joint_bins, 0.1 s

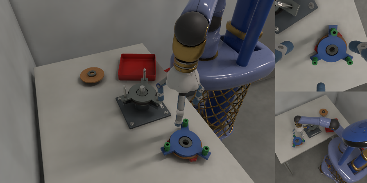R joints -54 29 -10 80 5 70 -78, 407 380 160, 0 1 -100, -52 85 0, 105, tips 0 -60 147, 52 30 147, -53 30 147. Torso joints 498. Camera 673 758 647, -25 -68 -69, -94 35 -1

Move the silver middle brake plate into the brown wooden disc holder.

135 121 127 138 127 126 120 188 128 128 128 128 128 128 128 128 128 128
